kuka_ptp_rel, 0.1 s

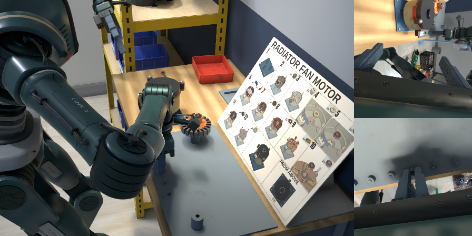R joints 67 64 -91 130 -112 80 -111, 318 -230 30, 0 0 -100, -1 -100 0, 9. L joints 112 103 -123 136 -57 50 -172, 301 217 178, 19 -79 -59, -24 -62 75, 110. Torso joints 432. Base. Camera 139 -965 711, 24 78 -57, 96 -29 1

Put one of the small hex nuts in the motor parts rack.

R: GRIP(6.9)
